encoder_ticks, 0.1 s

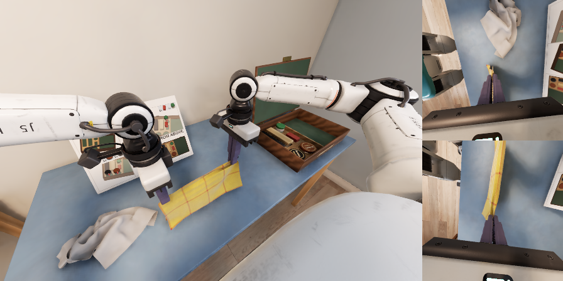R joints 96 66 -89 118 95 -95 -38, 390 -291 150, -1 0 -100, 100 2 -1, 3. L joints 114 5 -108 96 -67 73 -4, 380 -39 150, 0 0 -100, 100 2 0, 4. Torso joints 365. Base. Head -32 40. Camera 141 -45 524, 65 -41 -64, -53 -85 0
3140,2796,1032,3394,3131,972,1611,3,3340,2100,825,3145,1284,2883,2000,4,365,0,0,2048,1683,2503

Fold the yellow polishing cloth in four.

3102,2748,1019,3313,3092,1007,1575,0,3294,2088,799,3070,1259,2877,1942,0,365,0,0,2048,1685,2503
